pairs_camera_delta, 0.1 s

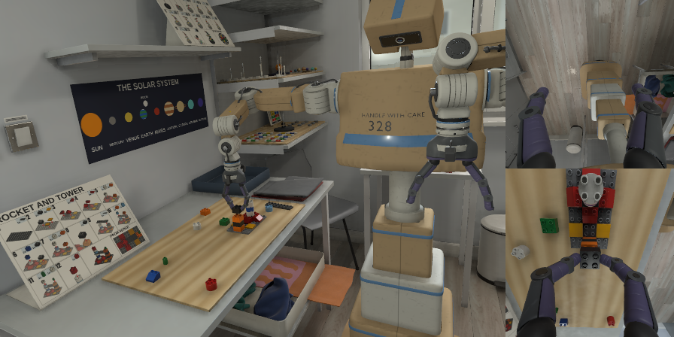R -58 142 1289, 10 96 28, 88 5 -48, 26, tips 0 -21 146, 0 22 146. L 426 70 746, 10 96 27, -88 -4 48, 126, tips 0 75 146, 0 -74 147. Base. Camera 591, -10 -96 -27

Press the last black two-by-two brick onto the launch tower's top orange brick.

R: position x=+0 y=+1 z=+0 rotation rx=-0.2 ry=-0.1 rz=+0.0 grip=-15 thumb thumb_x=+0 thumb_y=+11 thumb_z=-4 index index_x=+0 index_y=-17 index_z=-6 | L: position x=+0 y=+0 z=+0 rotation rx=+0.1 ry=+0.0 rz=+0.0 | base forward=+0 left=+0 turn_left=+0.0
